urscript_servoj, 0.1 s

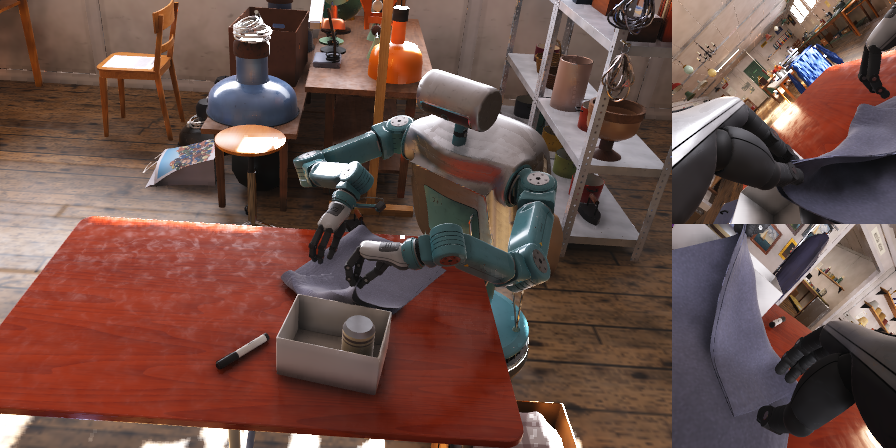R joints 99 24 -66 110 30 -83 60, 674 -26 798, 32 9 -94, 91 24 34, 41, tips 15 19 124, 21 74 125, 4 75 125. L joints 102 31 -38 64 91 -71 -34, 766 178 887, 24 -35 -91, -51 75 -42, 0, tips 14 -36 126, 20 -51 126, 5 -51 125. Torso joints 33. Camera 1559 921 1684, -59 -61 -52, -74 67 5
servoj([1.7230, 0.4139, -1.1560, 1.9204, 0.5227, -1.4523, 1.0431]) # right
rq_move(147) # right
set_thumb([0.015, 0.019, 0.124]) # right
set_index([0.021, 0.074, 0.125]) # right
set_middle([0.004, 0.075, 0.125]) # right
servoj([1.7821, 0.5444, -0.6601, 1.1201, 1.5867, -1.2367, -0.5983]) # left
rq_move(255) # left
set_thumb([0.014, -0.036, 0.126]) # left
set_index([0.020, -0.051, 0.126]) # left
set_middle([0.005, -0.051, 0.125]) # left
set_torso([0.033])

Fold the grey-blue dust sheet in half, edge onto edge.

servoj([1.7654, 0.4274, -1.1294, 1.9502, 0.6858, -1.4293, 0.9454]) # right
set_thumb([0.017, -0.058, 0.119]) # left
set_index([0.020, -0.040, 0.122]) # left
set_middle([0.005, -0.046, 0.123]) # left
